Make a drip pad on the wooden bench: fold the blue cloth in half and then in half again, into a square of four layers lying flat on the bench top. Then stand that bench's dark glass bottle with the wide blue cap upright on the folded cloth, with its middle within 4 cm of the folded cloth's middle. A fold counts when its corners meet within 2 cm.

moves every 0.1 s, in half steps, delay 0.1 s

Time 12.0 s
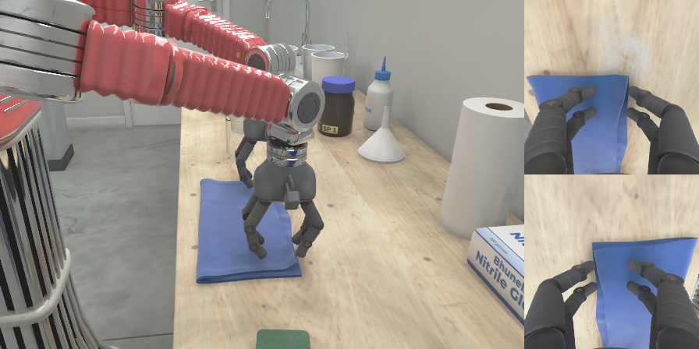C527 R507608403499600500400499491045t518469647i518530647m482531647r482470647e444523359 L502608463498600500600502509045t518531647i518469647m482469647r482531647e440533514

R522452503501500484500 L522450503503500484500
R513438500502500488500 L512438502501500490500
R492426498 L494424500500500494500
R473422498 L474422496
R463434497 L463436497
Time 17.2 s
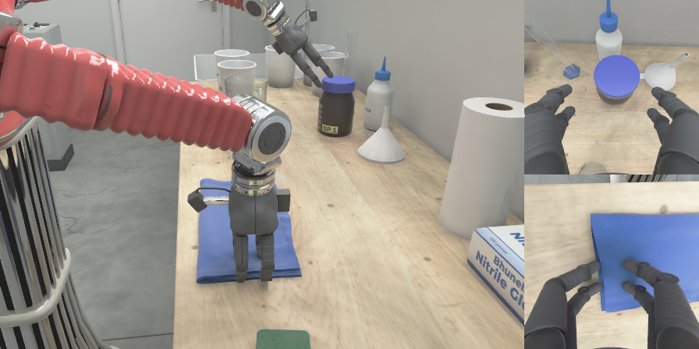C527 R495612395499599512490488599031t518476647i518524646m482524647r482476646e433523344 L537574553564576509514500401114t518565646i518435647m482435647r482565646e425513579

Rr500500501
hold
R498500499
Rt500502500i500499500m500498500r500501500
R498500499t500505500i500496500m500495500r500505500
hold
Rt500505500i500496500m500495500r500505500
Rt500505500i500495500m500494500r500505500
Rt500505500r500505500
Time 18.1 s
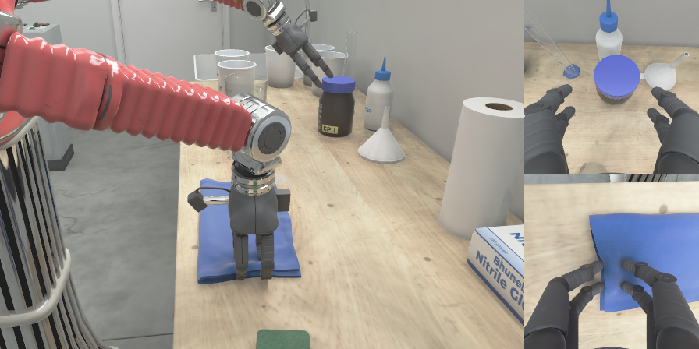C527 R495612395499599512490488599023t518481647i518521646m482521647r482481646e433523344 L537574553564577509514500401114t518565646i518435647m482435647r482565646e425513579

Rt500505500i500495500m500494500r500505500
Rt500505500i500495500m500494499r500505500
Rt500505500i500495500m500494499r500505500
Rt500505500i500495500m500494499r500505500
Rt500505500i500494500m500494500r500505500
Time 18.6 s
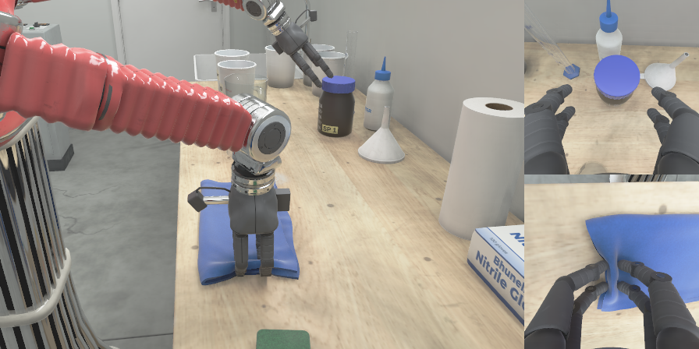C527 R495612395499599512490488599011t518489647i518516647m482515647r482487647e433523344 L537574553564577509514500401114t518565646i518435647m482435647r482565646e425513579

Rt500506500m500494500r500506500
Rt500506499i500493499m500493499r500507499
Rt500507499i500497499m500497499r500508499
Rt500502499r500509499
Rr500506498
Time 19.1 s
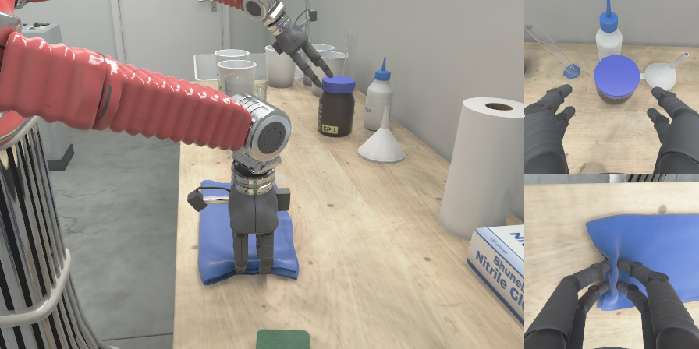C527 R495612395499599513490487599007t518493648i518516648m482514648r482491648e433523344 L537574553564577509514500401114t518565646i518435647m482435647r482565646e425513579

Rt500506497i500489496m500490496r500509496
Rt500510496i500485495m500485495r500512494
R498498501
R497478503
R496454507
R496430520t501507497
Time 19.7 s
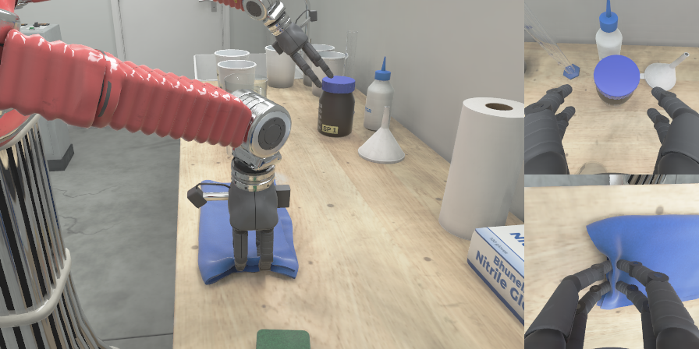C527 R495610395499599512490488599004t518495647i518515648m482513648r482492648e433522344 L537575553564577509514500401114t518565646i518435647m482435647r482565646e425513579

R496416534
R494414548e509462511 Le500502500
R493424552
R493440550
R494458542
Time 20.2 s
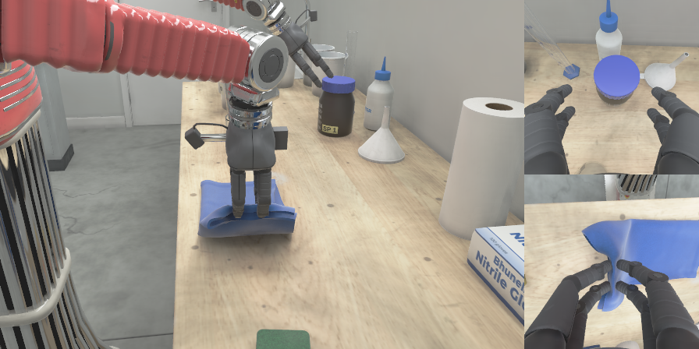C527 R494591406499599512490488599004t518495647i518515648m482513648r482492648e434514345 L537575553564577509514500401114t518565646i518435647m482435647r482565646e425513579

R495478524
R498490508
hold
hold
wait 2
R496488520494500500500
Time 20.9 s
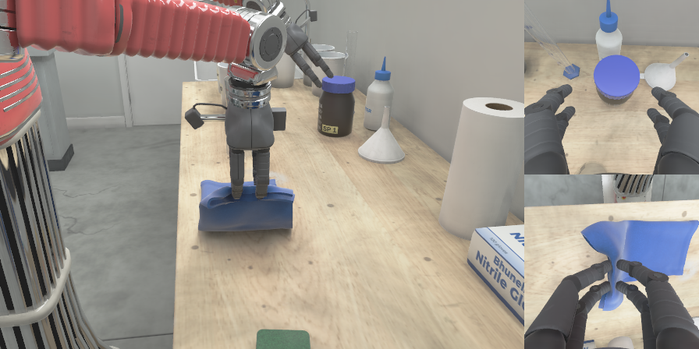C527 R494587410499599512490488599004t518495647i518515648m482513648r482492648e436512347 L537574553564577509514500401114t518565646i518435647m482435647r482565646e425513579

R492480541486500498500
R489474570476500497500
R485480585470500497500e555464588
R486490596468502497500
R485502600466502496500
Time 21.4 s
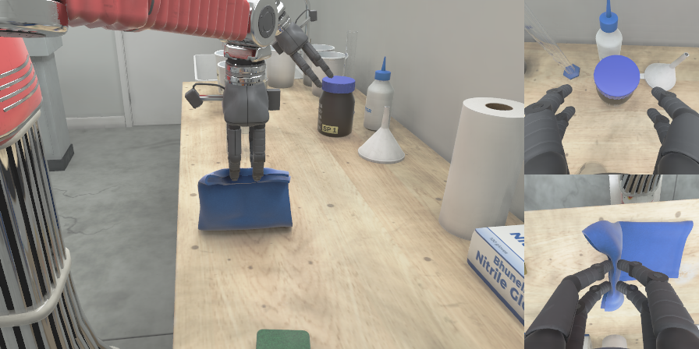C527 R492584422500600498490502599004t518495647i518515648m482513648r482492648e443507359 L537574553564576509514500401114t518565646i518435647m482435647r482565646e425513579

R484516593468502497500
R484530587472500496500
R488536574476500497500
R490540562480500498500
R490544553484500497500
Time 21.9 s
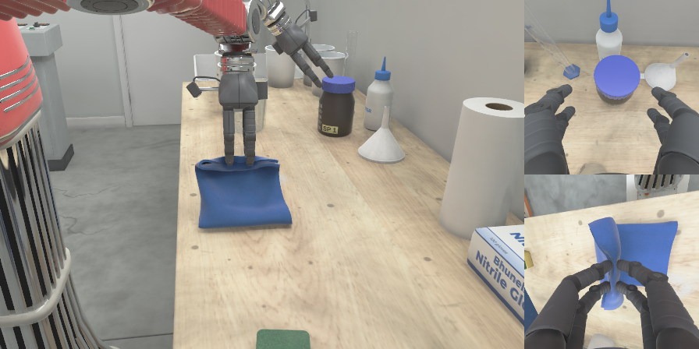C527 R489589444503596471492529595003t518495647i518514648m482512647r482492648e456506390 L537574553564577509514500401114t518565646i518435647m482435647r482565646e425513579

R490550547486500498500
R493544538490500497500
R493538529492500498500
R494532521494500498500
R494532519
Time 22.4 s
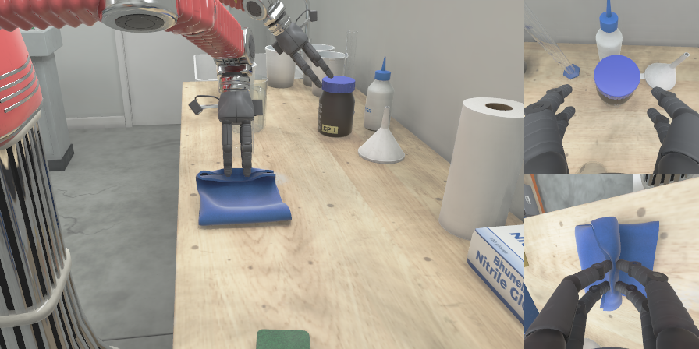C527 R488600455504592460493540591003t518495647i518514648m482512647r482491648e458514407 L537575553564577509514500401114t518565646i518435647m482435647r482565646e425513579

R497530518498500499500
R498526514498500499500
R495516509
hold
hold
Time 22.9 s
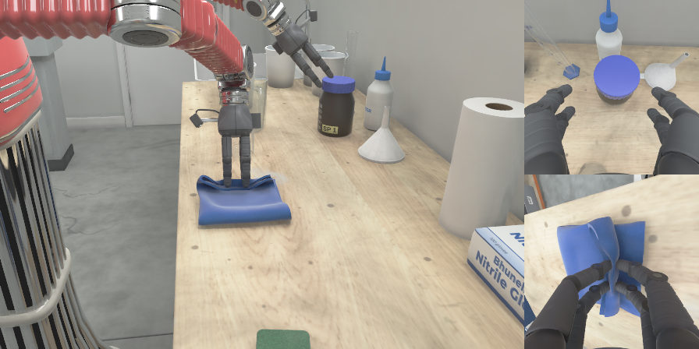C527 R487608459504591458493542590003t518495647i518514648m482512647r482491648e458519414 L537575553564577509514500401114t518565646i518435647m482435647r482565646e425513579

hold
R501474490506500500500
R503450476512500502500e501458448
R507426450522500503500
R507420429530500503500
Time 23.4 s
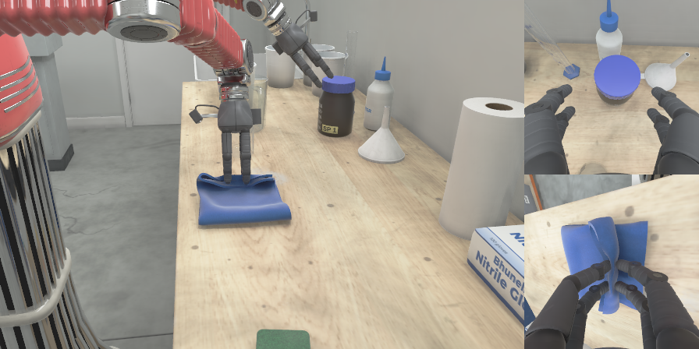C527 R487604457504592462492539592003t518495647i518514648m482512647r482491648e458516409 L537575553564577509514500401114t518565646i518435647m482435647r482565646e425513579

R509428409536500505500
R511444395536498505500
R514464383536498505500
R512484383534500504500
R513508387532500503500
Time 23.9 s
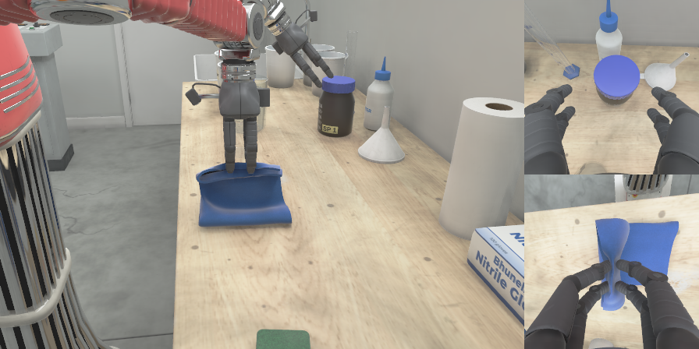C527 R490589435501600491490510599003t518495647i518514648m482512648r482492648e450508371 L537575553564577509514500401114t518565646i518435647m482435647r482565646e425513579

R511528395526500504500
R510534417518500503500
R505526447512500502500
R501514475r500511495
hold
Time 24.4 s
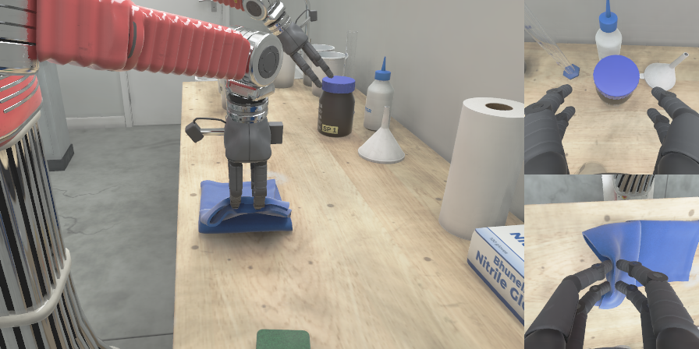C527 R493594412499599511490488599003t518496647i518515648m482513648r482492648e437515349 L537574553564577509514500401114t518565646i518435647m482435647r482565646e425513579

R498498499
hold
hold
hold
hold
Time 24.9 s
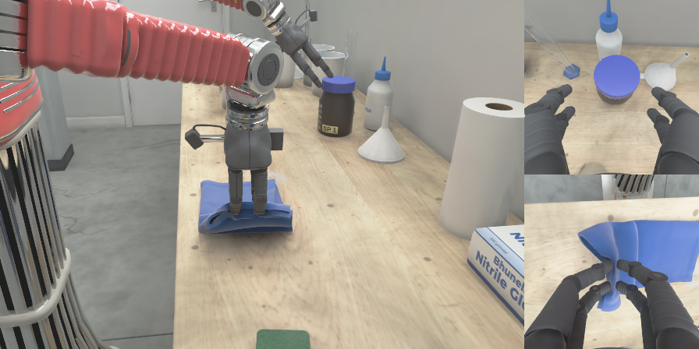C527 R493595411499599512490488599003t518496646i518515648m482513648r482493648e437516348 L537575553564577509514500401114t518565646i518435647m482435647r482565646e425513579

hold
hold
R498480514496500499500
R495460532490500499500e519470527
R493444557482498499500
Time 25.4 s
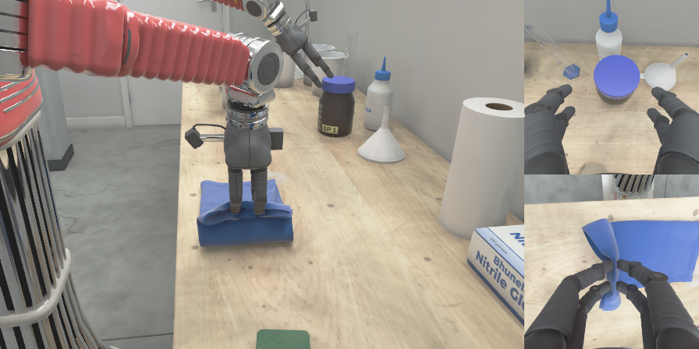C527 R493594412499599511491489599003t518496646i518515648m482513648r482493648e437516349 L537574553564577509514501401114t518565646i518435647m482435647r482565646e425513579

R490442576476498497500
R487456590471500498500 L498498501
R487476598468500497500
R488502603466500496500
R487522600468500497500
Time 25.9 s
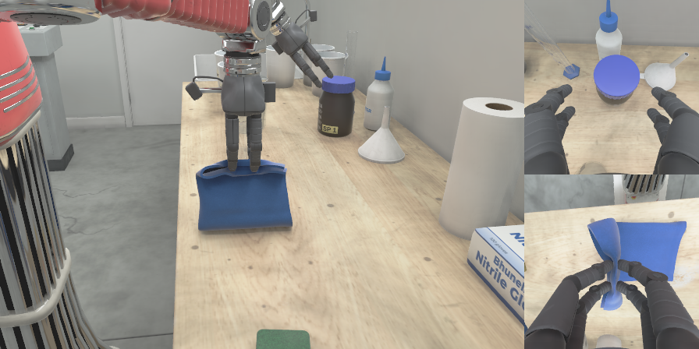C527 R491584430501599490490510599003t519496647i518514648m482512648r482492648e448506368 L537574553564577509514501401114t518565646i518435647m482435647r482565646e425513579

R487534584471500498500
R489540570476500497500e524514614
R490546560480500496500
R490550553484500497500
R494546542488500498500
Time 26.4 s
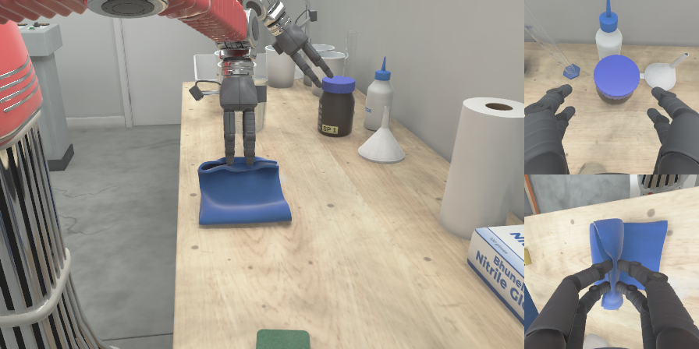C527 R489593451503594466491534593003t519495647i518514648m482512647r482491648e457508400 L537574553564576509514500401114t518565646i518435647m482435647r482565646e425513579

R495542532492498498500
R495534524496498499500
R494534521496500499500
R496534520
R497530516498500499500
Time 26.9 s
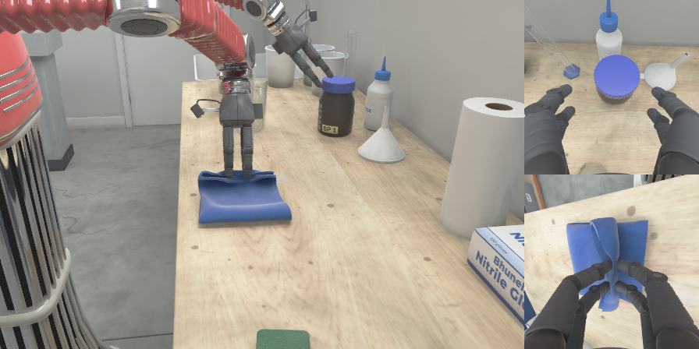C527 R488604459504591459491541591002t519495647i518514648m482512647r482491648e458516413 L537574553564577509514500401114t518565646i518435647m482435647r482565646e425513579

R497518510
hold
hold
R498496501i500488495m500490496
Rt500499499i500495497m500496498r500504497
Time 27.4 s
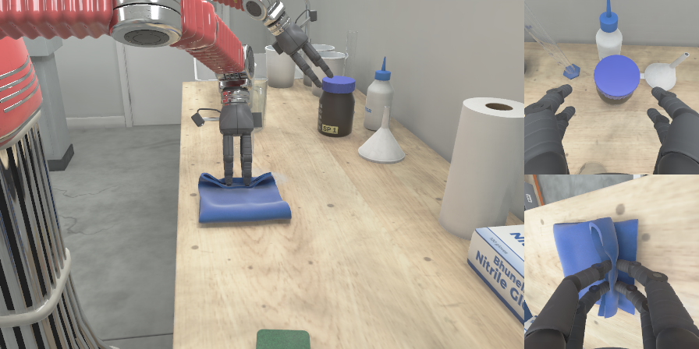C527 R488608461504591458491542590002t519495647i518514648m482512647r482491648e458520417 L537574553564577509514500401114t518565646i518435647m482435647r482565646e425513579

R499496504t500485500i500507498m500509499r500489498
R498496506502500499500t500476500i500516499m500518500r500480499
R498496508504500499500t500476500i500518500m500519500r500479499
R498494508506500500500t500486500i500513501
R495492515512500502500t500495500i500505500m500506500r500493500
R496486522516500503500r500498500
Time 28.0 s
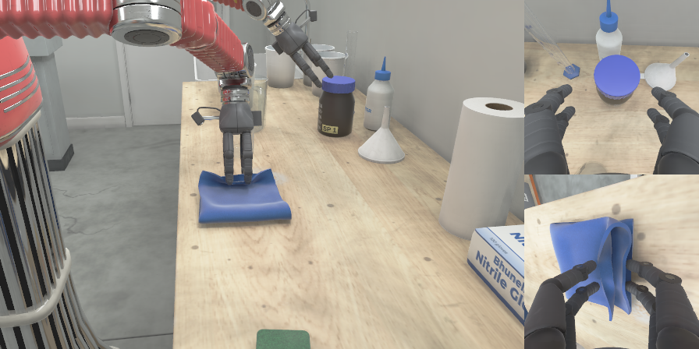C527 R488608463504592461491540591044t519470647i518529647m482529647r482471647e458519416 L537575553564577509514500401114t518565646i518435647m482435647r482565646e425513579

R496478526518500501500t500501500
R496466528518500501500
R494450525516500503500
R497434516512500502500m500499500
R500422494
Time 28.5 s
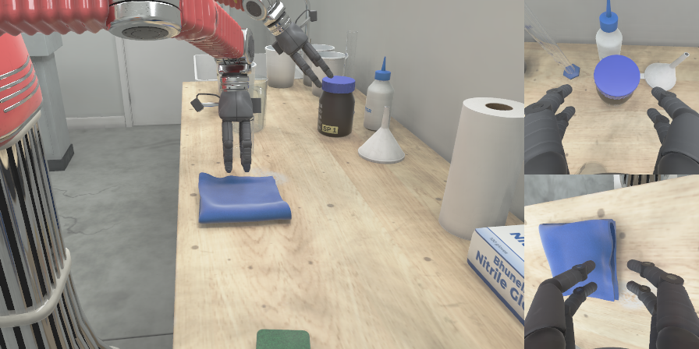C527 R487602470503597475490526596044t519470647i518530647m482531647r482469647e458516412 L537575553564577509514500401114t518565646i518435647m482435647r482565646e425513579

R499418475502500501500
R500432465
R502454465
R501476477500500500500
hold
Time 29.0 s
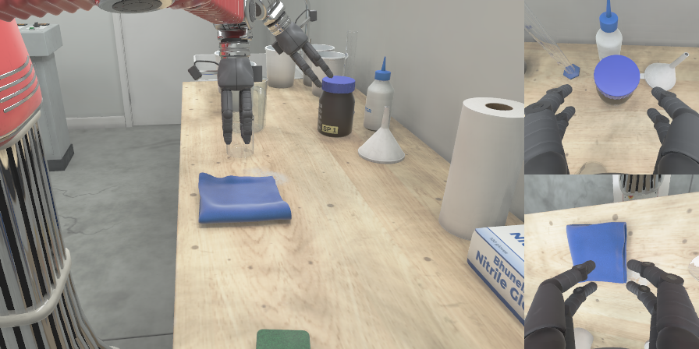C527 R487585465502597477490523597044t519470647i518530647m482530647r482469647e457507404 L537574553564577509514500401114t518565646i518435647m482435647r482565646e425513579

hold
hold
R510494482502500501500 L509516492
R523492459504500501500 L521538485500502500500
R539488432506500500500 L535558488
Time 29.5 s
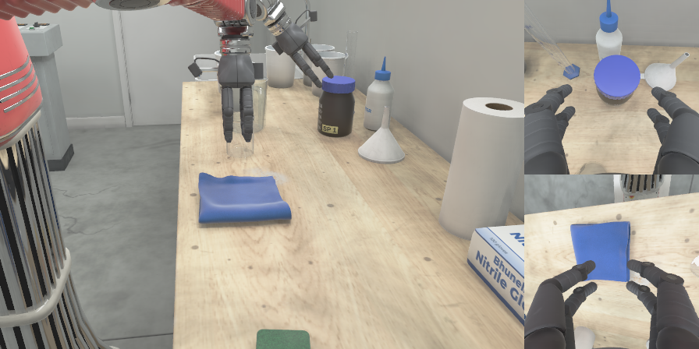C527 R488584463502597478490522597044t519470647i518530647m482530647r482469647e457506401 L537575553564576509514500401114t518565646i518435647m482435647r482565646e425514578

R546486418508500500500 L544560499
R553482407510500501500 L544556507
R553482407510500501500 L539544508
R554482403508500500500e482496436 L532538505
R554482403508500500500 L525530501
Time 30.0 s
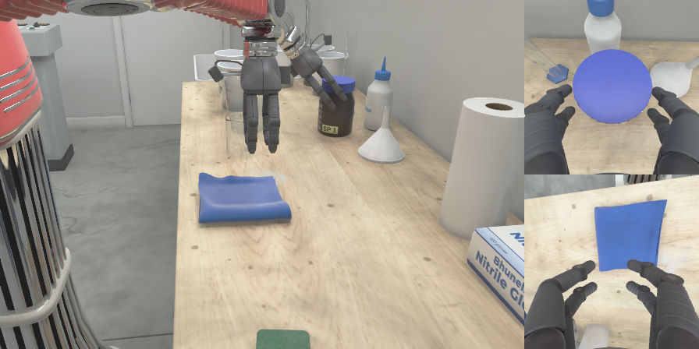C527 R500581443502599485490515598044t519470647i518530647m482530647r482469647e454507384 L548590552563577509513500401114t518565646i518435647m482435647r482565646e433525566

R556482404508500500500 L514516502
R557482402510500501500
R554484405508500500500
R553482407508500500500
R552482409508500500500
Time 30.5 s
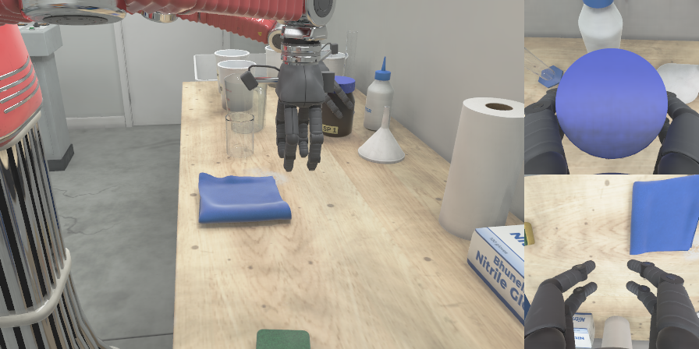C527 R515577418500600494490506599044t519470647i518530647m482530647r482469647e450508371 L552595553564577509513500401114t518565646i518435647m482435647r482565646e435530560

R549484414508500500500
R537488432506500500500
R527490452
R513492477501500498500
hold
